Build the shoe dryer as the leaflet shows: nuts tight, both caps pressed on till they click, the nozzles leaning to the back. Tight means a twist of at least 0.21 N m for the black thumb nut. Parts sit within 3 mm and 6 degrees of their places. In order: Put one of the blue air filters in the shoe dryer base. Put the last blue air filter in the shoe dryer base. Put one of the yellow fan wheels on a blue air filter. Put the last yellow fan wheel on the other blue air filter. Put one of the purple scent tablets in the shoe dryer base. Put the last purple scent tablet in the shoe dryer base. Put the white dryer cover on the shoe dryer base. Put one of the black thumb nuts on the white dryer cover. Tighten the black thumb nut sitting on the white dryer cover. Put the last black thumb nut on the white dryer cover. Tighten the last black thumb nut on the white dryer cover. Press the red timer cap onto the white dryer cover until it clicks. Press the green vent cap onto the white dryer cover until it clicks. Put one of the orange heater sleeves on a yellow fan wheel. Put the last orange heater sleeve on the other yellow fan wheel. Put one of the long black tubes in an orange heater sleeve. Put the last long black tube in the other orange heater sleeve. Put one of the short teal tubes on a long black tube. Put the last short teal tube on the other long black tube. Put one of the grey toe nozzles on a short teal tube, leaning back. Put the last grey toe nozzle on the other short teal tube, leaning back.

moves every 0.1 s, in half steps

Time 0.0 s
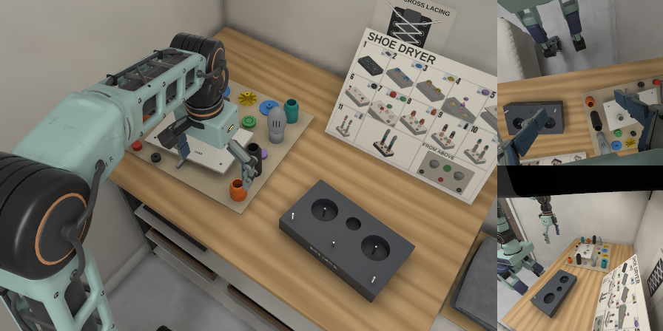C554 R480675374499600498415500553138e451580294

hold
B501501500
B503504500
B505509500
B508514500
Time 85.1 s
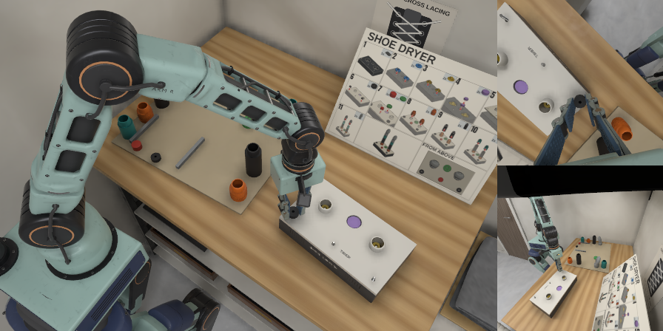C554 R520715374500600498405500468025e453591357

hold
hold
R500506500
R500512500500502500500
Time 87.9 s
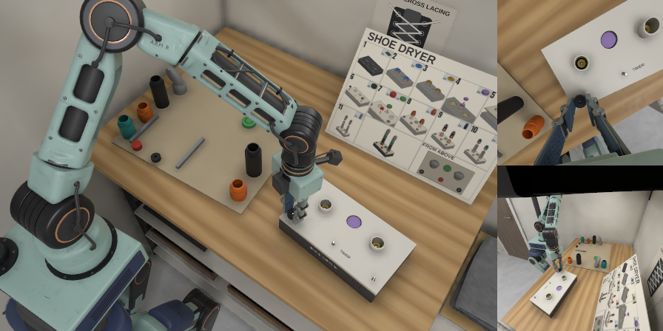C554 R520717373501600501545500411025e448601393

R500504500500610500500
R500504500500608500500
R500504500500582500500
R500504500500554500514e498526531
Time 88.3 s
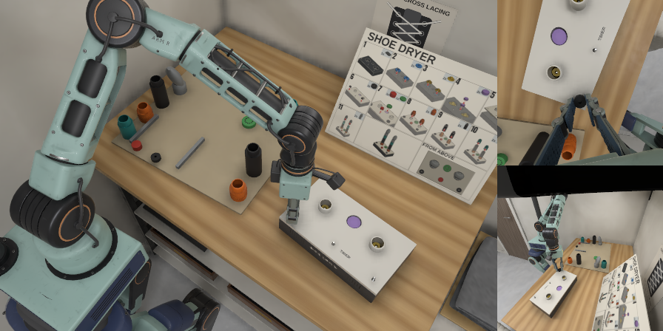C554 R520717373502600500478501402025e447606400

R500502500500528500511
hold
R501500498500502500500
hold
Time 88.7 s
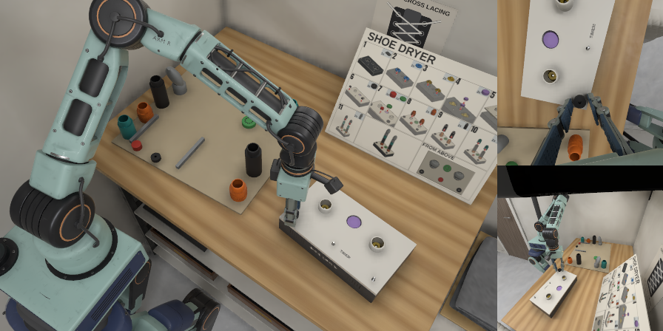C554 R520717373502600500470501405036e447609403

hold
R502502501
R502502501498498499500
R502502501498488499500
R499500502500472500500
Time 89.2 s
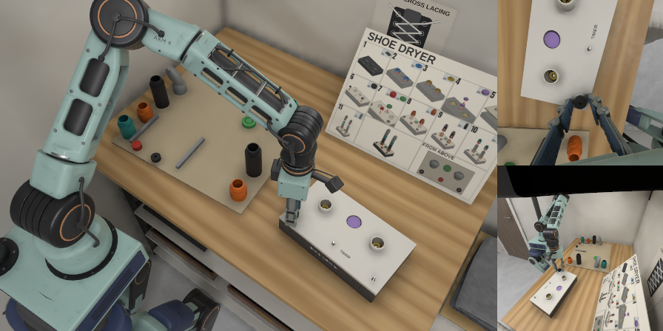C554 R520717373502600499472500404036e447609403

R500500500500440500500
R500500500500408500500
R500500500500394500500
R500500500500392500500
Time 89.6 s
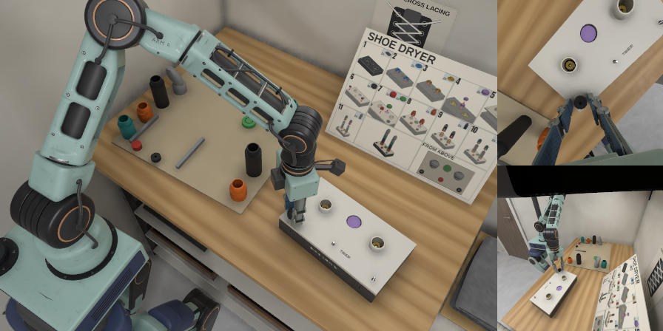C554 R521718373502600500525500403036e448604397

R502500501500394500500
R502498501500394500500
R500498500500392500500
R498500499500390500500
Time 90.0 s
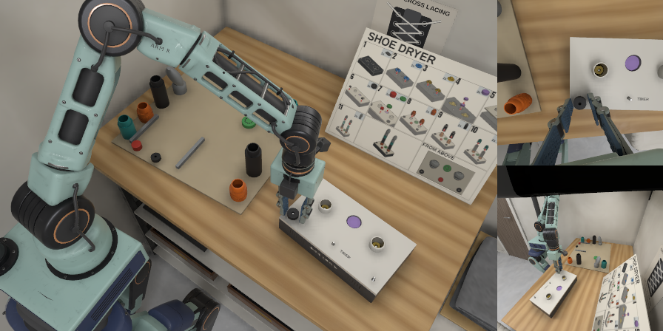C554 R521717373501600502592500461036e449599388

R500500500500392500500
R500500500500392500500
R500500500500392500500
R500500500500392500500
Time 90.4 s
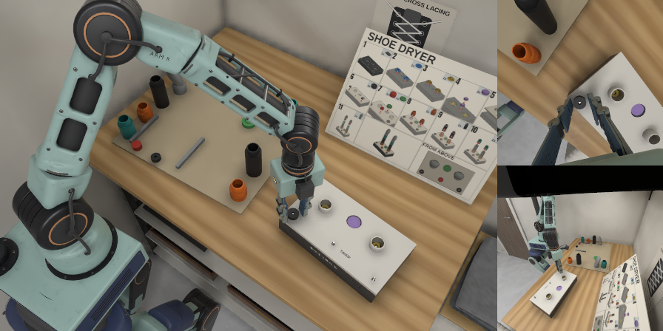C554 R521717374500600502591500542036e450595380

R500500500499392502500
R500500500500394500500
R500500500500394500500
R500500500500392500500
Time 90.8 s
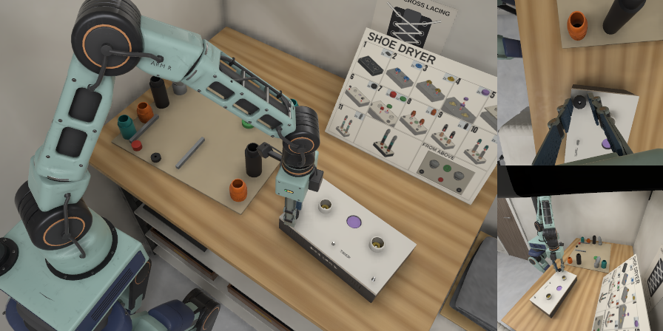C554 R521718374499600501540500592036e451594373

R500498500500392500500
R498500499500394500500
R500500500500392500500
R502500501500392500500
